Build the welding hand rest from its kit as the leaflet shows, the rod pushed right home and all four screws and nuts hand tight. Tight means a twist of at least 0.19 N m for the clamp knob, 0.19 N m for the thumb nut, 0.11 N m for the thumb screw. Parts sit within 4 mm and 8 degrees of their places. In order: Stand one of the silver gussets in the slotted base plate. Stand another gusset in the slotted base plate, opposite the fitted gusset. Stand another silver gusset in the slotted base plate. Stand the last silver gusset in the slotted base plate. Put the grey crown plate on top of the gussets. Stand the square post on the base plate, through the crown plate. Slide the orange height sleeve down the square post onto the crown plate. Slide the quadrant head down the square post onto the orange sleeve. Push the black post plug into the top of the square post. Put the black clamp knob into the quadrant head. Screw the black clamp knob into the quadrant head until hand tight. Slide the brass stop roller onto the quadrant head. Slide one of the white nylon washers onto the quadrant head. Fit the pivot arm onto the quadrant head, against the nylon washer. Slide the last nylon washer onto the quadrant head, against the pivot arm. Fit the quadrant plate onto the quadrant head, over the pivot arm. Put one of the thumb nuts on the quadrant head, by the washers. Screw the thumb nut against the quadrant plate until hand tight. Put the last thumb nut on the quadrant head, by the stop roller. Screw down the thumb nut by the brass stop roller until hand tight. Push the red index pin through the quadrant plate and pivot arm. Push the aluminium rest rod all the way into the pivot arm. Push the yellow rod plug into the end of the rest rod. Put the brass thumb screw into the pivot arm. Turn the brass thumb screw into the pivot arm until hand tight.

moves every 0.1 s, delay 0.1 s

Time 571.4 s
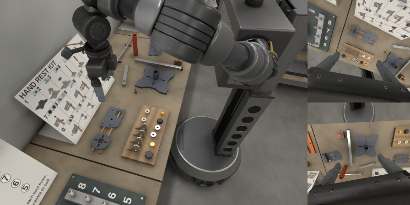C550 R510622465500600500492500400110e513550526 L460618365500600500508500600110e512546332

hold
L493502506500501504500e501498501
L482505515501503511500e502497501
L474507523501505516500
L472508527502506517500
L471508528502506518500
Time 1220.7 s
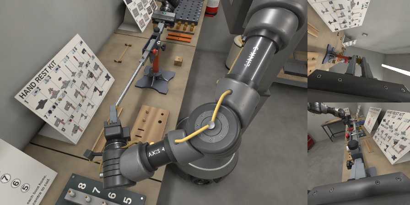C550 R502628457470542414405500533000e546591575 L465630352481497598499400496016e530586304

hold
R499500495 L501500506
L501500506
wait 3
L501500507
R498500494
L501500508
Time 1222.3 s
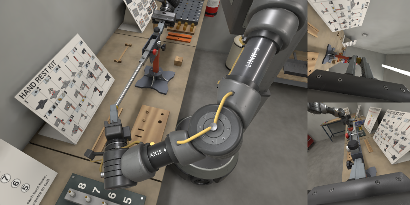C550 R502628457470542414405500533000e546591575 L465629353481497598499400496016e531586303

R500501499 L499500502500501500520
hold
L500500501
R500500499
hold
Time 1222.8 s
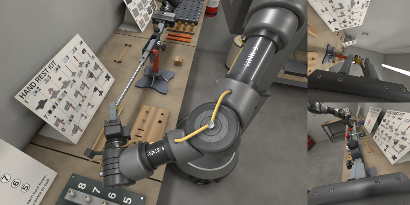C550 R502628457470542414405500533000e546592575 L465629353482497598498400496036e530586304

hold
hold
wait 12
L501500493
L502500486
L503501482
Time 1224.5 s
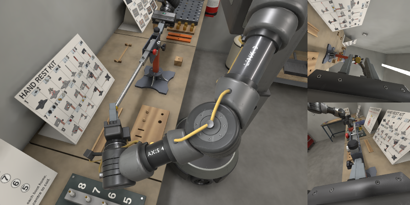C550 R502628457470542414405500533000e546592575 L465630352482497598498400496036e530586304

L503502482499500500503
L507507485494503499500
L511513487488505499500
L514517489484507499495
L515518490483507500500
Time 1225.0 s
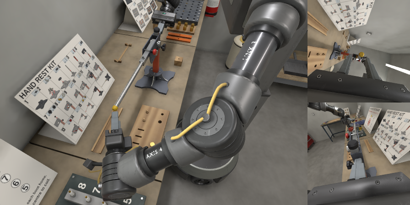C550 R502628457470542414405500533000e546592575 L469633344486507599498400506039e528580302

L515518491484508500500
L516518492484508500500
L515518493484508500500
L514518495484508501500
L513518496484508502500
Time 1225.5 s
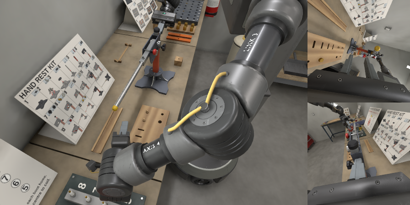C550 R502628457470542414405500533000e546592575 L476642341498533594500406533034e527572299

L513518496484509502500
L513519497485509502500
L513520499485509502500
L513521501485509503500
L513521502485509504500
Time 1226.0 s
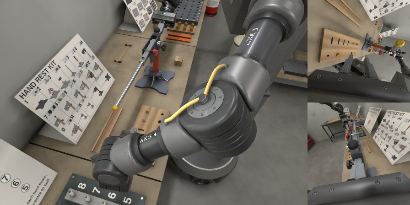C550 R502628457470542414405500533000e546592575 L482651340510556582510417555034e525567298

L514521504485509504500
L514521506485509504500
L513520507486509504500
L511520508486510505500
L511520507486510505500
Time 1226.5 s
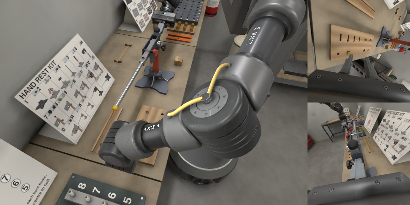C550 R502628457470542414405500533000e546592575 L489661342516575564525434571034e526565297

L510519506486510506500e495497503
L509517504487510506500
L507515503487510506500
L508515503487510506500
L508514503487510506500
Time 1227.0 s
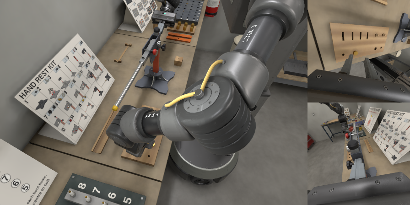C550 R502628457470542414405500533000e546591575 L493670345517589542543454578034e524565298

L507514503488510507500
L506514503488511507500
L506513503488511507500
L505512504488510507500
L504511503488510508500
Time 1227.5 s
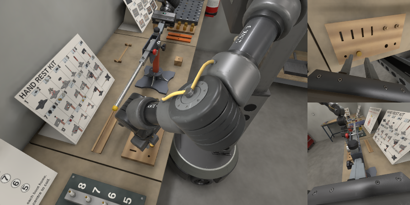C550 R502628457470542414405500533000e546591575 L496677346512597521561476576034e521567301

L504511503489511508500
L504510504489511508500
L503509504490510508500
L501505503493507506500
L501502501
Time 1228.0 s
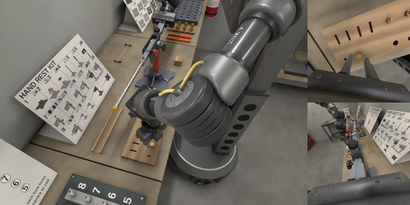C550 R502628457470542414405500533000e546591575 L498681348501600501575498566034e518571305

hold
hold
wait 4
L500506499500500500503
L500512499
L500515500
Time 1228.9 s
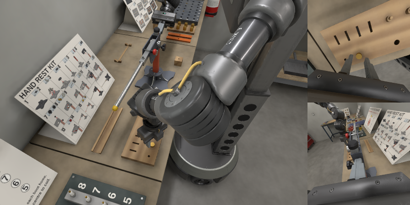C550 R502628457470542414405500533000e546591575 L498682348500600500576500565034e517572306

L499514501500500500495e496506505
L500509500
hold
L500500500500500500506
hold
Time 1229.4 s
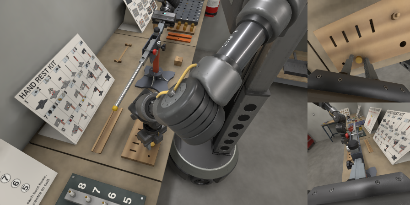C550 R502628457470542414405500533000e546592575 L498688349500600500576500565032e516574308

hold
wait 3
L500500499500500500495
hold
hold
L500500500500500500495
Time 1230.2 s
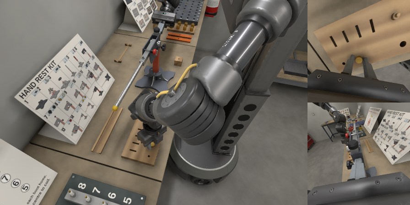C550 R502628457470542414405500533000e546592575 L498688348500600500576500565027e516574308

hold
L500500500500500500495
hold
L500500500500500500495
hold
L500500500500500500495
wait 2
L500498500
L500496500
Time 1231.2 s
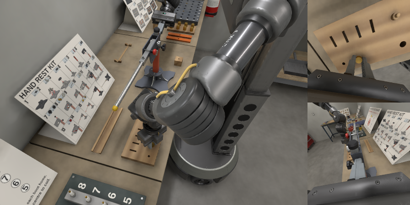C550 R502628457470542414405500533000e546592575 L498688349500600500576500565018e516574308

L500494500
L500494500
L500494500
L500493500
L500488499
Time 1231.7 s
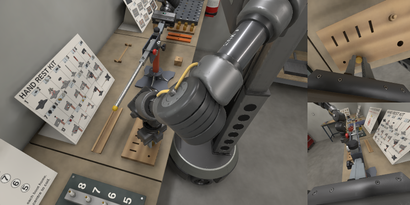C550 R502628457470542414405500533000e546592575 L498685349500600500576500565018e516573307

L500484499
L500488499
hold
hold
hold
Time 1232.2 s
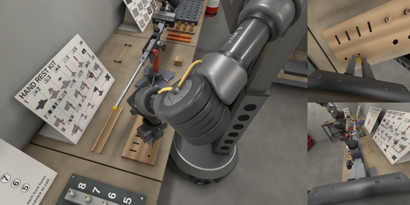C550 R502628457470542414405500533000e546592575 L498680349500600500576500565018e517570305

L503488506503499500500
L507475513505499500500
L508467517505499501500
L507467517505500500500
L506467517505500500500e500483494
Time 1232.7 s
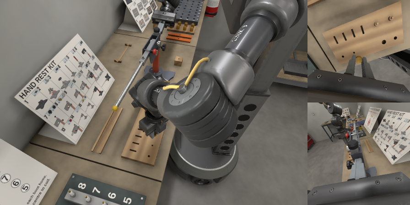C550 R502628457470542414405500533000e546592575 L500671353499600505575497566018e518567303

Re497498500 L504467519505500500500
L504467520505500500500
L503467521504500499500
L503466522504500499500
L502465523503500499500
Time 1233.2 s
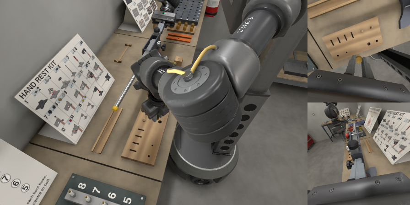C550 R502628457470542414405500533000e545591575 L502655363499599513575492566018e518559301

L501464523503501499500
L500463524503501499500
L500461525503501499500
L500461525502501499500
L499461525
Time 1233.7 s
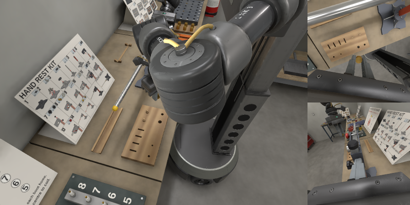C550 R502628457470542414405500533000e545591575 L503636375500598518575488565018e512552304

L497462526501501499500e477473521
L496467528
L495473529500501498500e476472529
L493477531499501498500e474471535
L490480533498501499500
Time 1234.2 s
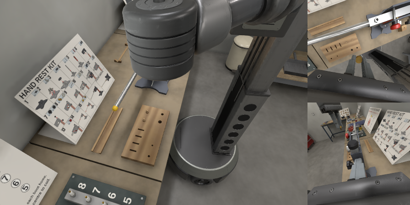C550 R502628457470542414405500533000e545591575 L501620388502598518576487563018e501540315

L487483536497501499500
L484486537496500500500e475481548
L482490534495500500500e479475550
L481495530494499501500
L481501526492499502500e485484550
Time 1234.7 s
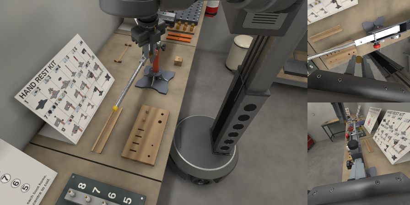C550 R502628457470542414405500533000e545591575 L494613405503599511576490564018e489528337

L483505522492499502500e488487549
L488504513494499502500
hold
L499500500
hold
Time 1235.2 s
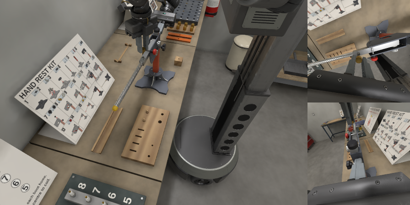C550 R502628457470542414405500533000e545591575 L488615412501600502575498566018e484522354

hold
L501502500
L500505500
L500506500
L499506500
